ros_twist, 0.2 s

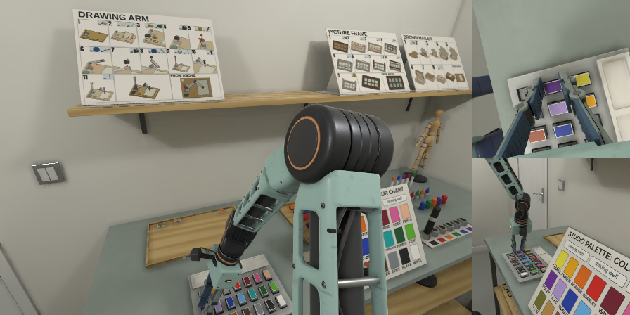R 401 65 42, 0 38 -92, 100 0 0, 29. Base. Camera 6 105 666, 87 -30 -39, -33 -95 0

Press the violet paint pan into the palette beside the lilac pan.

twist: {linear: {x: 0.000, y: 0.000, z: 0.025}, angular: {x: 0.00, y: 0.00, z: 0.00}}
gripper: {position: 0.019}
cmd_vel: {linear: {x: 0.000, y: 0.000}, angular: {z: 0.00}}
